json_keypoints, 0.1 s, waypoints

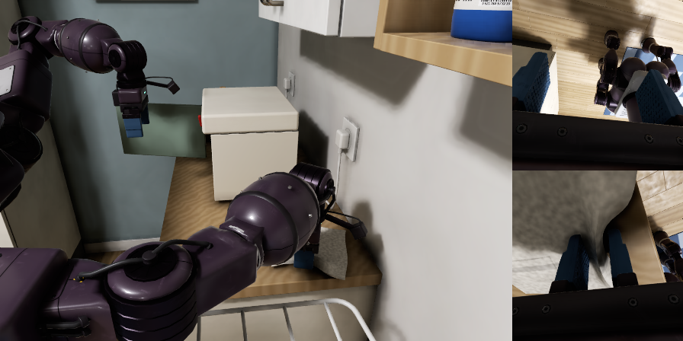R 899 5 815, 0 1 -100, -31 -95 -1, 24. L 533 351 1002, 0 0 -100, 0 -100 0, 94. Camera 728 -550 1292, 11 89 -44, 99 -13 0
{"right": {"points": [899.4, 3.5, 935.4, 906.2, 25.8, 815.6, 892.6, -16.3, 815.2]}, "left": {"points": [533.3, 350.3, 1121.6, 533.3, 293.6, 1001.5, 533.0, 407.6, 1001.8]}}

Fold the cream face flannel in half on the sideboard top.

{"right": {"points": [897.9, -2.2, 932.4, 902.7, 13.9, 812.3, 892.2, -18.7, 812.4]}, "left": {"points": [533.6, 350.9, 1121.3, 533.7, 293.9, 1001.3, 533.5, 407.9, 1001.3]}}
